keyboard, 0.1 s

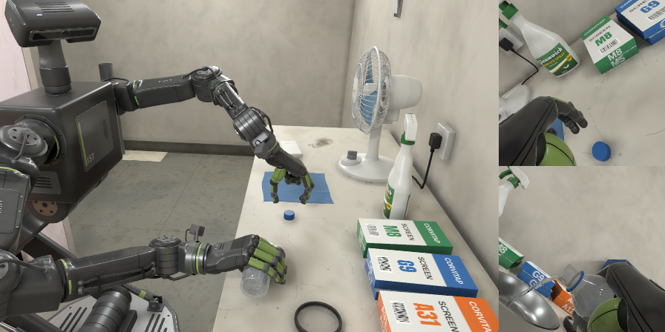R 59 494 574, 81 57 -16, 57 -82 -6, 0, tips 17 42 119, 21 55 122, 4 55 122, -12 59 122, -27 65 109. L 108 482 853, 0 100 0, -100 0 -7, 55, tips 15 -12 125, 24 -82 125, 6 -81 126, -10 -40 66, -21 -39 59. Camera 540, 0 42 91, 100 -1 0

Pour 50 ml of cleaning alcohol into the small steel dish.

R> d1 L> x1
